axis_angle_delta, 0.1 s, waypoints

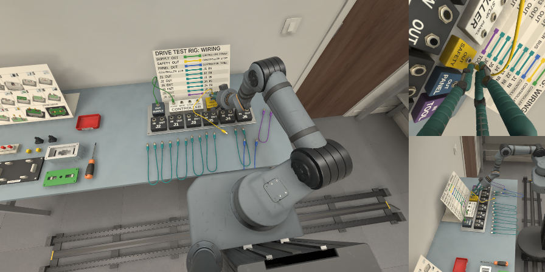R 684 11 90, 71 27 -65, -1 93 37, 17. Base. Head -8 62. Camera 4 160 903, 46 -7 -88, -14 -99 0

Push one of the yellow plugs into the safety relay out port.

position: 0.1 0.0 0.0; rotation: 0.13 -0.07 -0.99 0.7; gripper: 0.0
base: 0.0 0.0 0.0
head: -1.0 -0.2
